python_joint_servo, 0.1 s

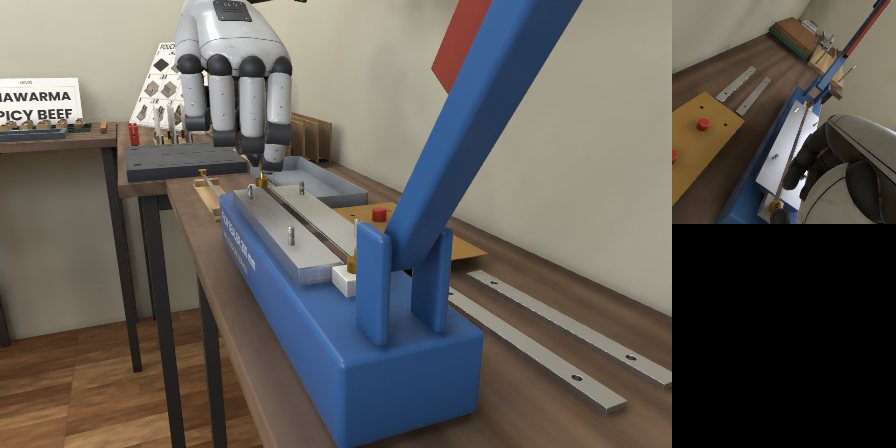R joints -20 7 90 -75 119 70, 546 32 88, -1 0 -100, -2 -100 0, 12, tips 24 42 155, 25 90 156, 9 62 106, -14 57 94, -30 55 85. Torso joints 203. Base. Camera 411 -507 205, 37 88 -31, 92 -39 0
arm.servo_j([-0.340, 0.126, 1.562, -1.312, 2.085, 1.216])
arm.gripper.move(0.012)
arm.move_thumb(0.024, 0.042, 0.155)
arm.move_index(0.025, 0.090, 0.156)
arm.move_middle(0.009, 0.062, 0.106)
arm.move_ring(-0.014, 0.057, 0.094)
arm.move_little(-0.030, 0.055, 0.085)
torso.move(0.203)
base.move(0.000, 0.000, 0.000)

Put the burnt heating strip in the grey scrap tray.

arm.servo_j([-0.341, 0.124, 1.579, -1.301, 2.065, 1.236])
arm.move_thumb(0.024, 0.043, 0.154)
arm.move_middle(0.008, 0.062, 0.106)
arm.move_ring(-0.015, 0.057, 0.094)
